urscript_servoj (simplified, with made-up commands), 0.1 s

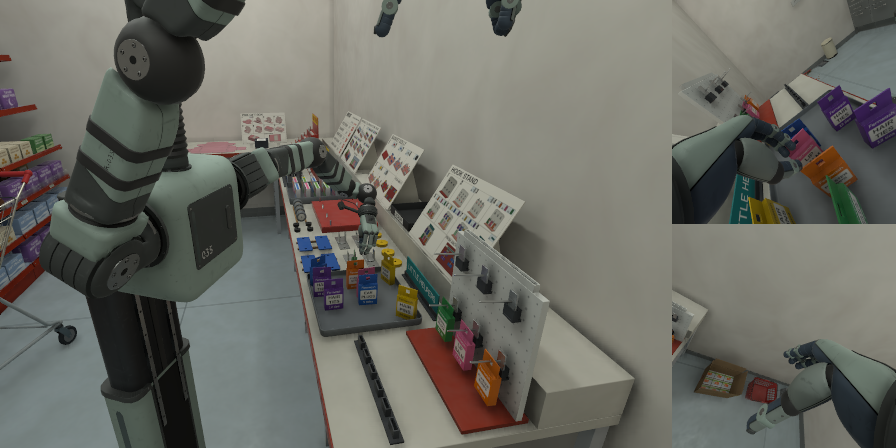R joints 154 -2 0 25 29 -93 -27, 525 -210 1555, 0 0 -100, 100 0 0, 81, tips 13 -10 103, 18 89 104, 3 89 105, -11 90 102. L joints 117 75 -16 57 -58 -73 -75, 303 533 960, -12 -24 -96, -52 84 -15, 12, tips 13 -27 105, 20 -52 105, 6 -52 105, -8 -34 55. Torso joints 841. Base. Camera 545 -596 1523, -26 89 -38, 96 28 0
right: servoj([2.6917, -0.0382, -0.0073, 0.4288, 0.4980, -1.6231, -0.4660])
right: rq_move(0)
right: set_thumb([0.013, -0.010, 0.103])
right: set_index([0.018, 0.089, 0.104])
right: set_middle([0.003, 0.089, 0.105])
right: set_ring([-0.011, 0.090, 0.102])
left: servoj([2.0492, 1.3108, -0.2742, 0.9868, -1.0055, -1.2666, -1.3163])
left: rq_move(217)
left: set_thumb([0.013, -0.027, 0.105])
left: set_index([0.020, -0.052, 0.105])
left: set_middle([0.006, -0.052, 0.105])
left: set_ring([-0.008, -0.034, 0.055])
set_torso([0.841])
set_base([0.000, 0.000, 0.0000])

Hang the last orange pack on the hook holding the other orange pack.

right: servoj([2.6921, -0.0383, -0.0070, 0.4300, 0.4991, -1.6222, -0.4669])
left: servoj([2.0120, 1.3113, -0.2250, 0.9748, -0.9650, -1.2888, -1.3520])
left: set_ring([-0.008, -0.034, 0.056])
set_base([0.000, 0.000, 0.0001])
